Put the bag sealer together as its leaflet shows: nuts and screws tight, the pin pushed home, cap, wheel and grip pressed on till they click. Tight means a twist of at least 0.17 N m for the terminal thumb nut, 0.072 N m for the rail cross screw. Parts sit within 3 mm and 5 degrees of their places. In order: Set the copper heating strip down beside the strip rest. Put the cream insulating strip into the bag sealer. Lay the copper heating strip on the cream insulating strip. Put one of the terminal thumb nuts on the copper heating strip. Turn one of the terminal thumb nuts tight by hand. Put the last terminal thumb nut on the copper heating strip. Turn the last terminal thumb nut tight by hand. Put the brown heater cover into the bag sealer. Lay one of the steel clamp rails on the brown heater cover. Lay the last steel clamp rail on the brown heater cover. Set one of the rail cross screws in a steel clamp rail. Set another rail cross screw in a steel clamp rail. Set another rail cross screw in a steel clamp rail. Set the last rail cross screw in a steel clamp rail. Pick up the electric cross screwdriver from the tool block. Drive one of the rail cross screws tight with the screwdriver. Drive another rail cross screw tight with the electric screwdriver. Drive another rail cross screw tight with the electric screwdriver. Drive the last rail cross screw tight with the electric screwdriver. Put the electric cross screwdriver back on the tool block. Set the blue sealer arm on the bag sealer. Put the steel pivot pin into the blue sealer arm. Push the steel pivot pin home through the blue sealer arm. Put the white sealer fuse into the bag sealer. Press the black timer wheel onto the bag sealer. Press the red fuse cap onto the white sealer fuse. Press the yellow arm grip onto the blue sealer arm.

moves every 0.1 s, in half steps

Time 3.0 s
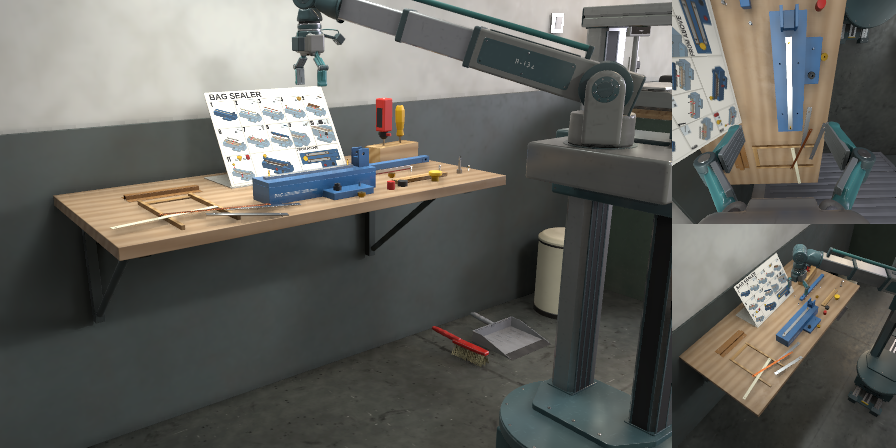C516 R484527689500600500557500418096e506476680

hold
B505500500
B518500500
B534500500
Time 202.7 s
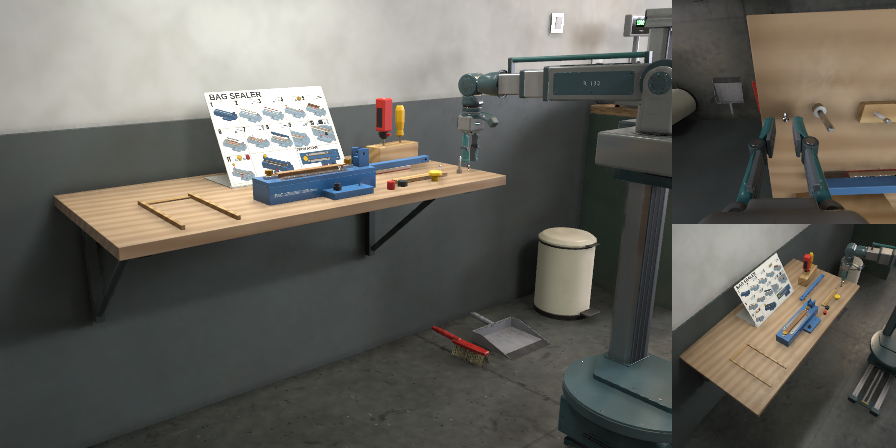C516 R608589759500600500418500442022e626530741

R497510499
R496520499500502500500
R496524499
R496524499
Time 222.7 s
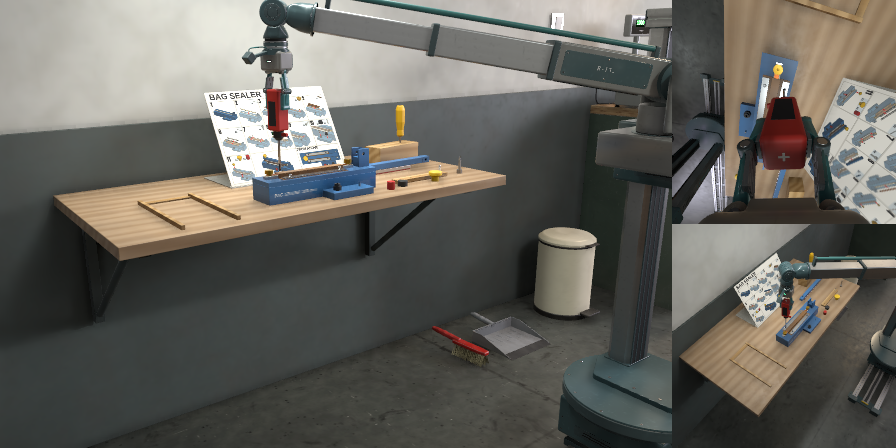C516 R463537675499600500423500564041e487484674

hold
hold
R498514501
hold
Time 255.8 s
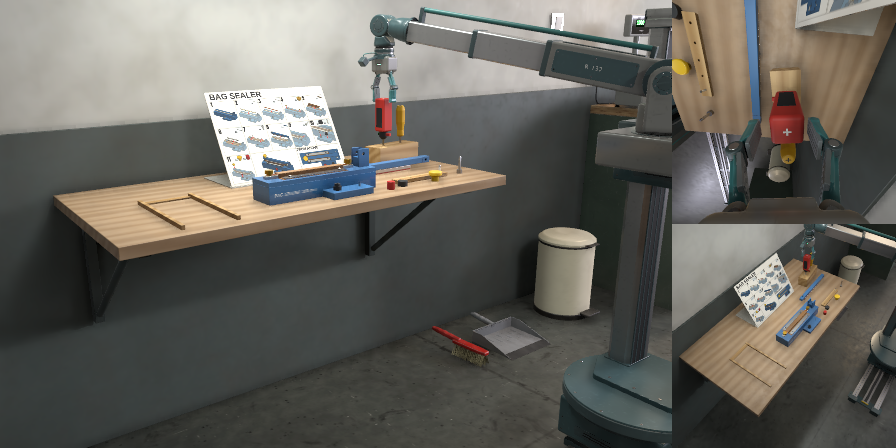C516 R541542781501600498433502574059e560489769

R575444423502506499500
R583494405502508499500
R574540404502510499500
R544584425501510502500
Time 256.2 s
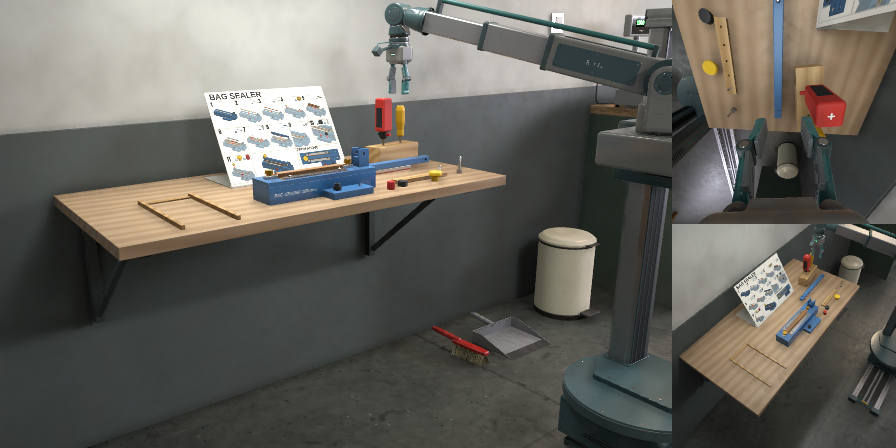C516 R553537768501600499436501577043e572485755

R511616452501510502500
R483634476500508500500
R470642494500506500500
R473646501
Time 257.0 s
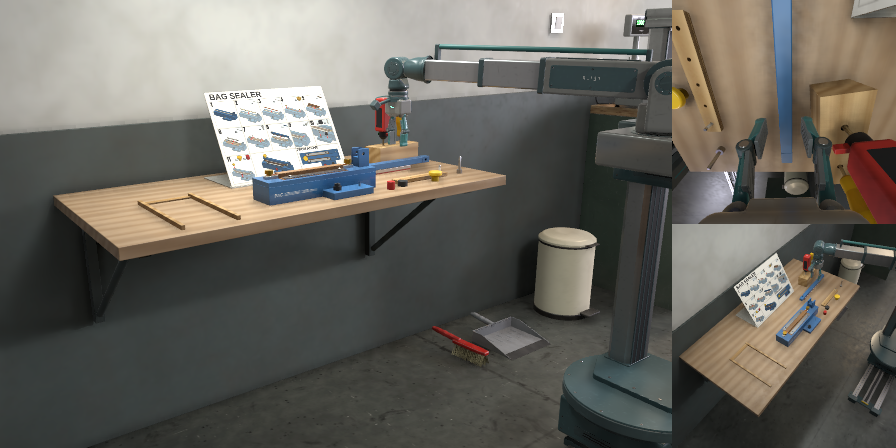C516 R550578763500600499440501580043e571521750

R500544500
hold
R500510500
hold
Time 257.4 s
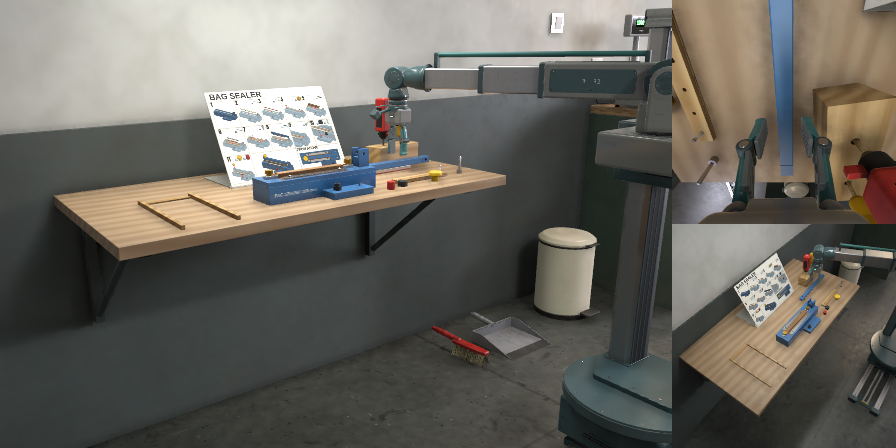C516 R550583763500600499440501580043e571526750

hold
hold
R500500500500502500500
hold
hold
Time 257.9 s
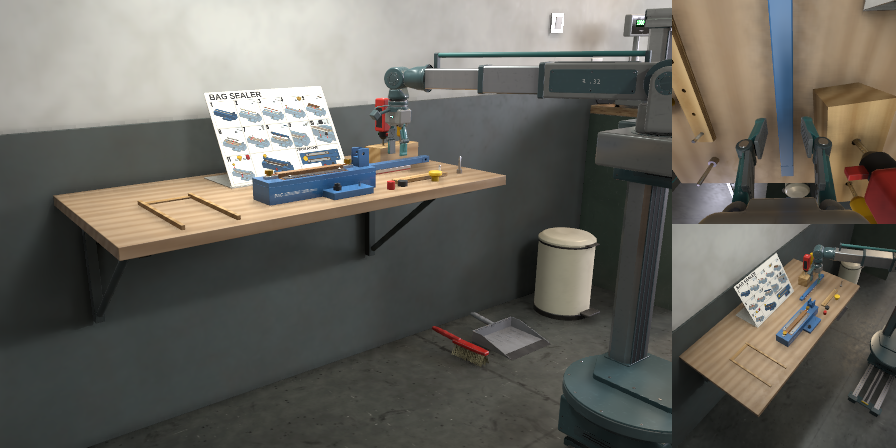C516 R550584763500600499441501581043e571526750

hold
hold
R501510502500500500493
R501520502
R501532502
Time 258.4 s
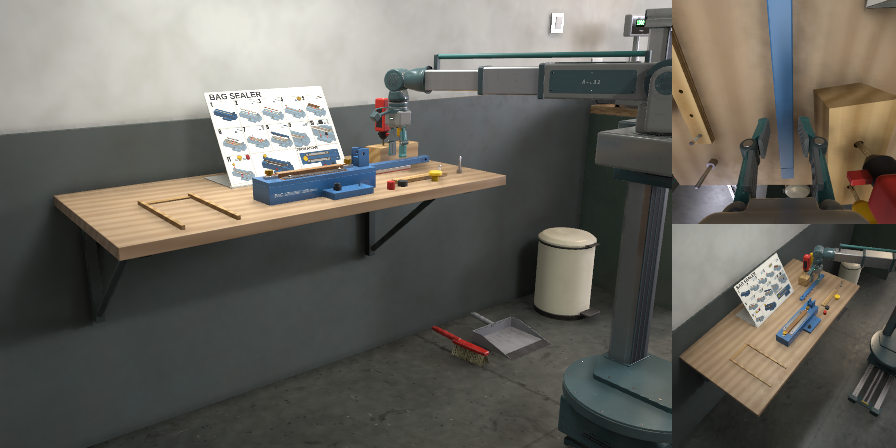C516 R550585763500600499441501581036e571527750

R500536500
R500536500
R500534500
R500528500
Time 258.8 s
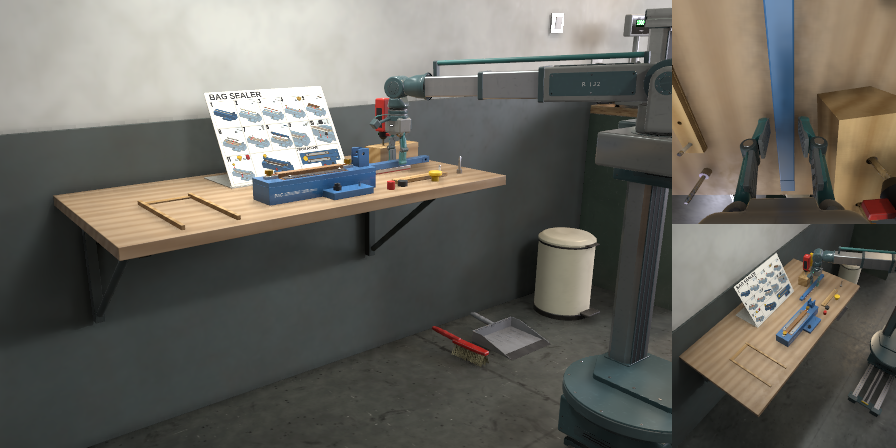C516 R550591763500600499441501581036e571532750

R498518501
hold
hold
R500502500500500500476
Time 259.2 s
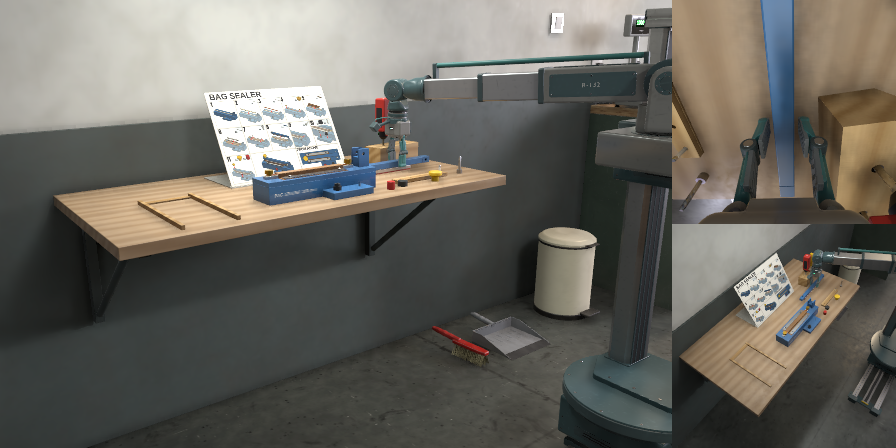C516 R550593763500600499441501581036e571534750

hold
hold
hold
hold
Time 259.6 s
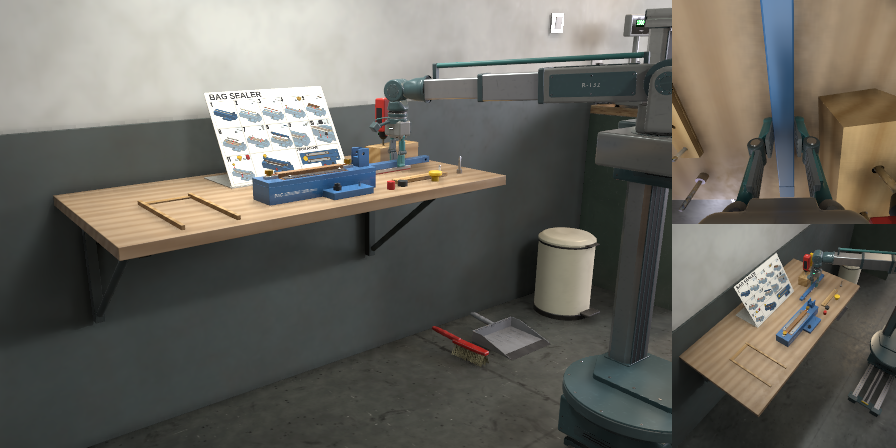C516 R550593763500600499441501581023e571534750

hold
hold
hold
R499474496
R494448489503500501500
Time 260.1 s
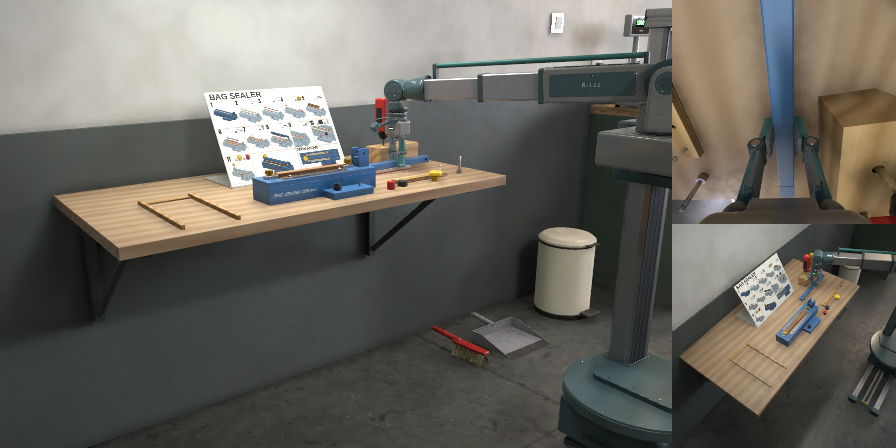C516 R550592763500600499441501581023e571533750

R476422468503500503500
R457408443504500505500
R440412419506500504500
R431418406506500504500
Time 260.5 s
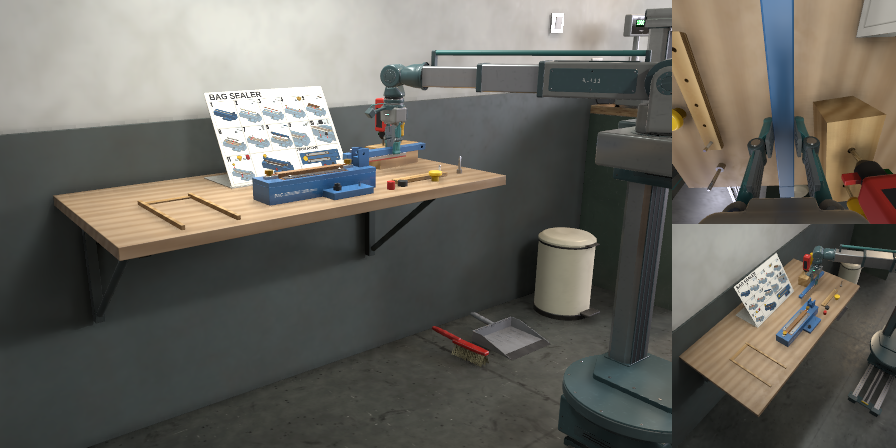C516 R545580756499600502441498581023e567522743

R424430397506500506500
R419440395506502506500
R415448392506502506500
R416452387506502506500
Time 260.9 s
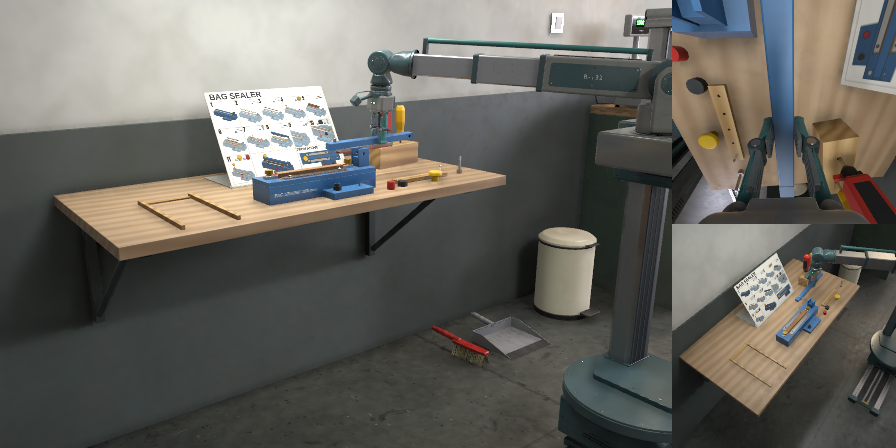C516 R532569739496600506442493581023e557513726

R416456387507500508500
R413458386507500508500
R413464384507500508500
R410472383507502508500
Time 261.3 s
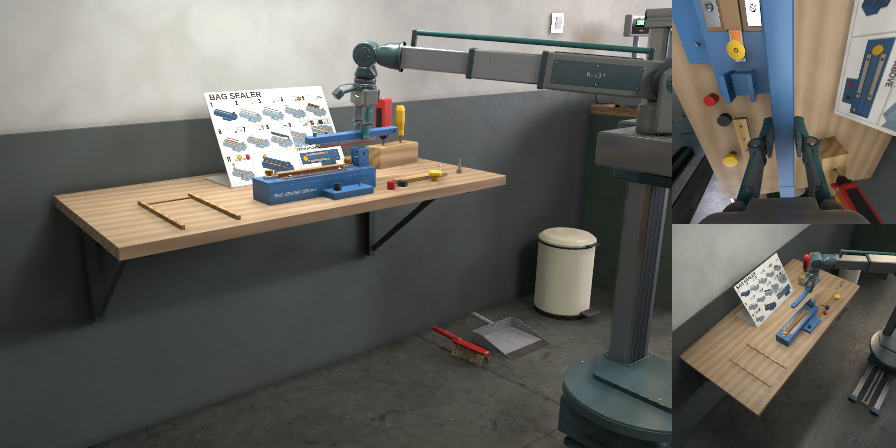C516 R518563721493599510442487581023e546508709

R410480381508502506500
R410486381506502506500
R413496384506500506500
R420504392506500506500
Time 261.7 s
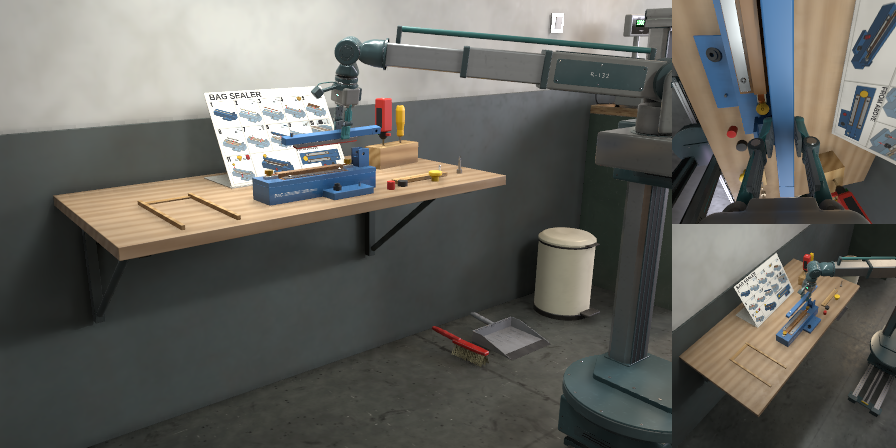C516 R503561703490598515444482581023e533506690

R438514414506500506500
R457520437
R475524460
R488522477
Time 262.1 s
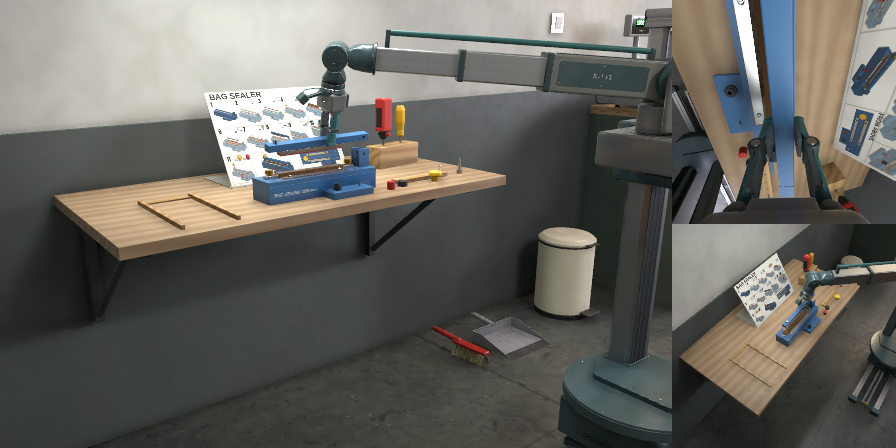C516 R495564691488598518444478580023e526509678

R494516489
R497510497
R499504498
hold
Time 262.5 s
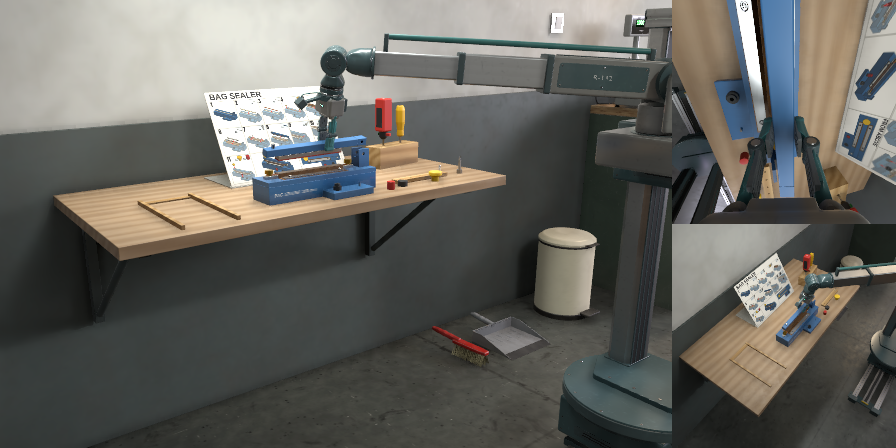C516 R494566690488598518444478580023e525511677

hold
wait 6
R500502500499500503500
R498508501
R497510499
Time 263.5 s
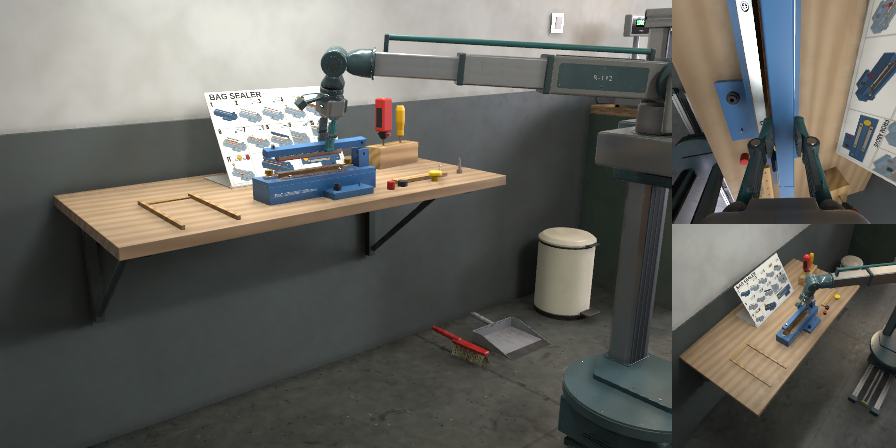C516 R494567689487598518444478580023e526512677

R499510498
R501506496501500502500
R504504494
R504502494
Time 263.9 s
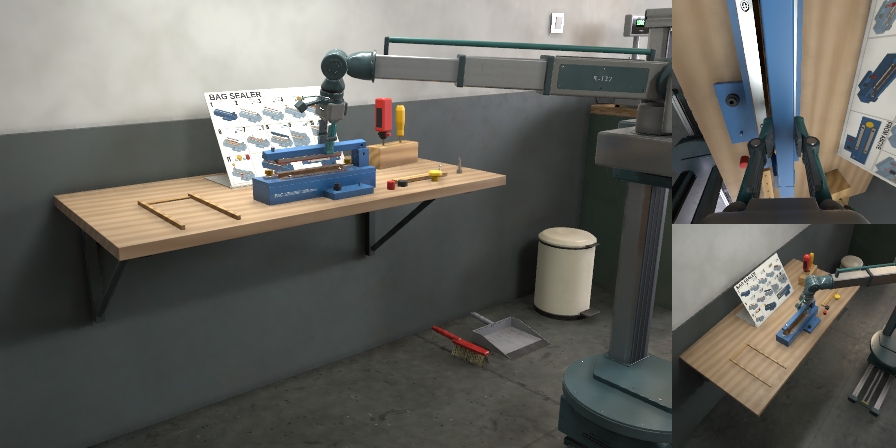C516 R494568689487597518444478580023e526514677

R506500494496500499500
R502500495487500492500
R500502500478500485500
R498504501470502481500
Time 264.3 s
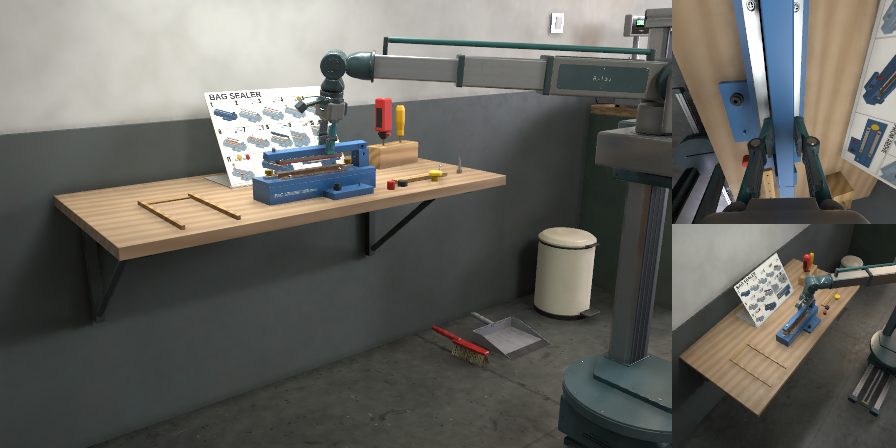C516 R494569688490599513443484581023e524513679

R499506503470502481500
R499506503478502486500
R499506503
R499504503
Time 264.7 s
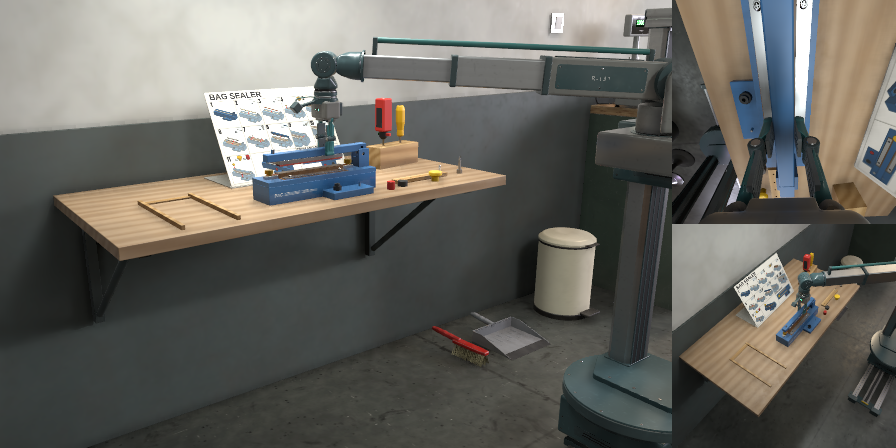C516 R494570689499600500443499582023e519514686

hold
hold
hold
R501506502
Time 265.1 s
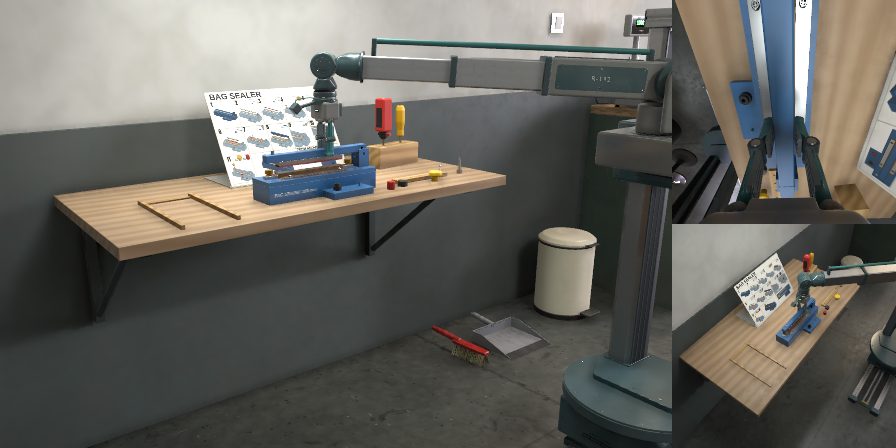C516 R494570689499600500443500582023e518514686

R501512502
R501518502
R500516500
R500512500
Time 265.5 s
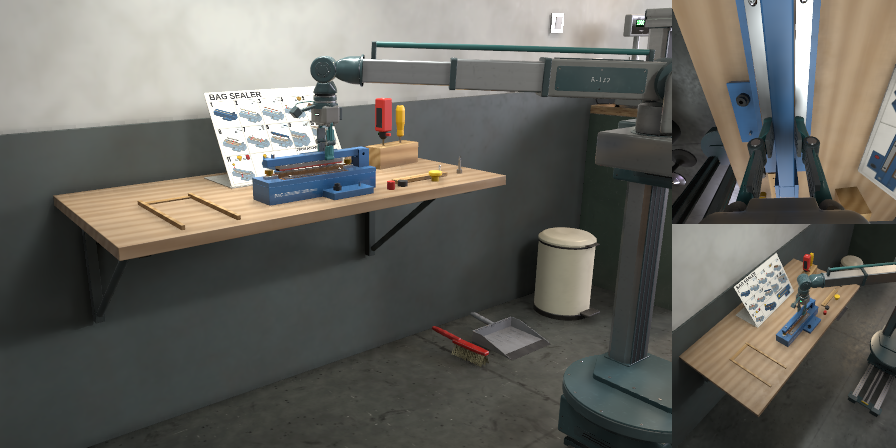C516 R494573689499600500443500582023e519516687

R500510500
hold
hold
hold
hold
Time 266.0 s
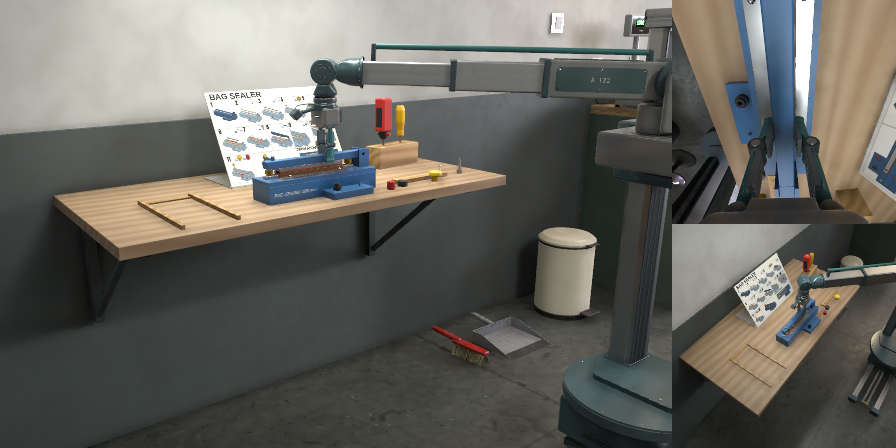C516 R494574689499600500443500582023e518518687

R499500498500500500514
R499500498500500500512
hold
hold
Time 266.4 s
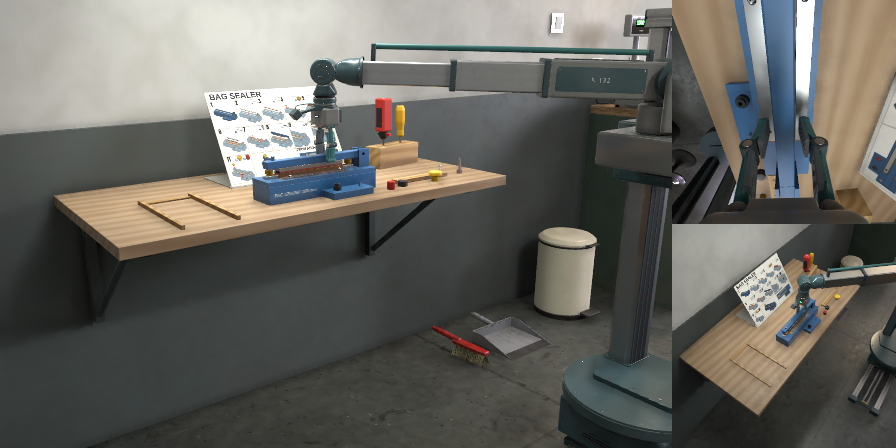C516 R494574689499600500443500582035e518518686

hold
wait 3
R500478500
R498460501500494500500
R498460501500456500500
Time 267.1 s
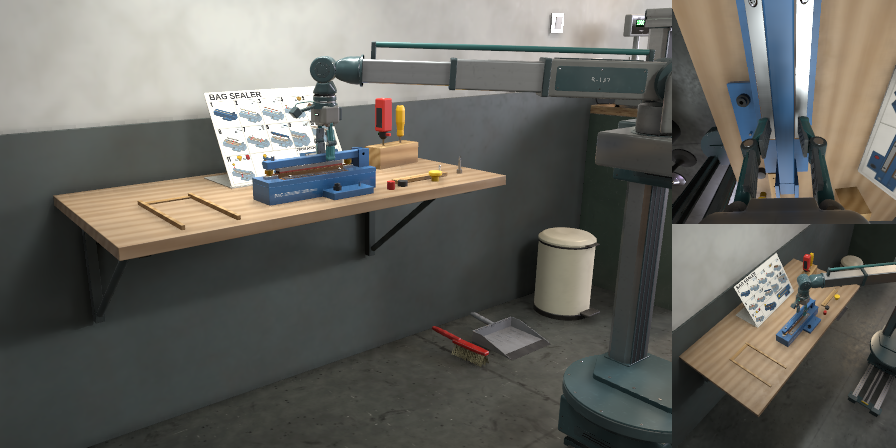C516 R494572689499600500443500582035e518516686

R498474501500414500500
R500490500500380500500
R502498499500366500500
R502500499500360500500
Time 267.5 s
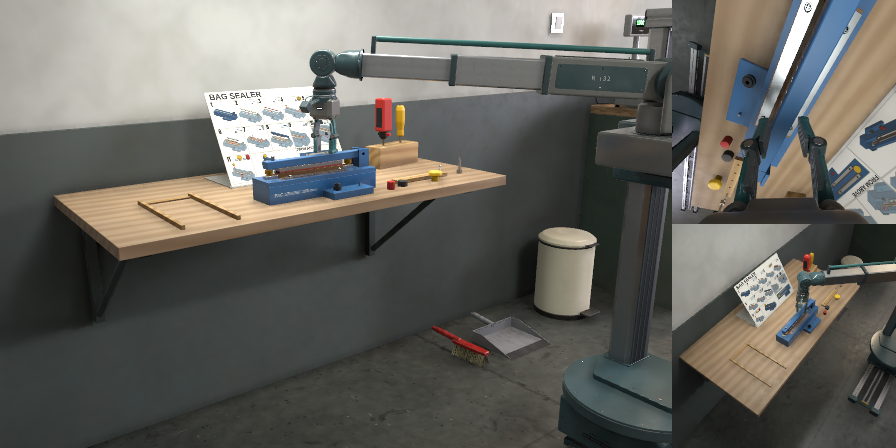C516 R494569689500600499409500540035e518513686

R502500499500358500500
R501500502500358500500
R501500502500358500500
R500500500500358500500
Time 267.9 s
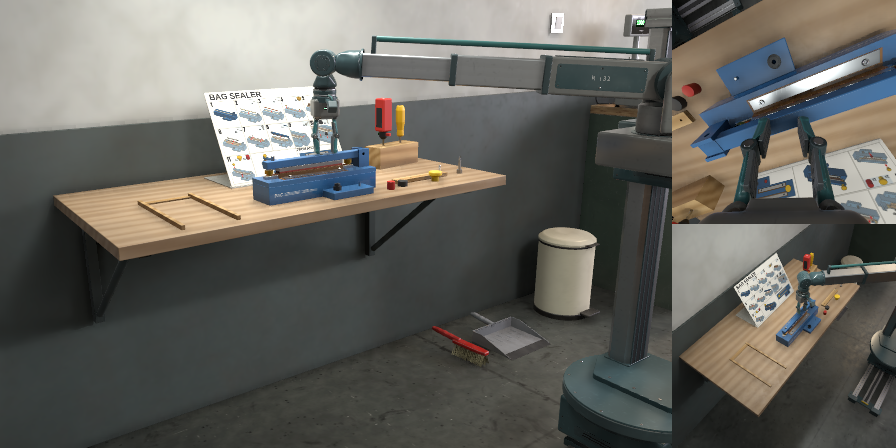C516 R494569690500600499407500464035e518513687

R500500500500358500500
R500500500500358500500
R502500499500358500500
R502500499502358499500
